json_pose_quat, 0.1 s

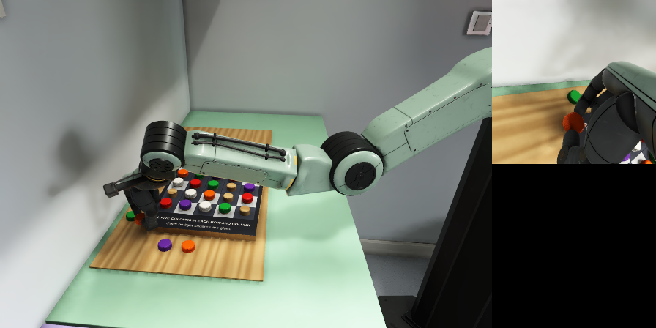R 734 -385 51, 0 -1 -100, 10 -100 1, 13, tips 22 33 129, 23 78 130, 8 53 80, -13 50 71. Base. Camera 850 240 527, -46 -75 -48, -85 52 1
{"arm": {"position": [0.734, -0.385, 0.051], "rotation": [0.003, 0.999, 0.050, 0.000], "gripper": 0.013, "thumb": [0.022, 0.033, 0.129], "index": [0.023, 0.078, 0.130], "middle": [0.008, 0.053, 0.080], "ring": [-0.013, 0.050, 0.071]}, "base": [0.000, 0.000, 0.000]}

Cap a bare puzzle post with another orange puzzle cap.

{"arm": {"position": [0.696, -0.392, 0.055], "rotation": [0.001, 0.999, 0.050, -0.002], "gripper": 0.010, "thumb": [0.022, 0.035, 0.127], "index": [0.023, 0.076, 0.129]}}
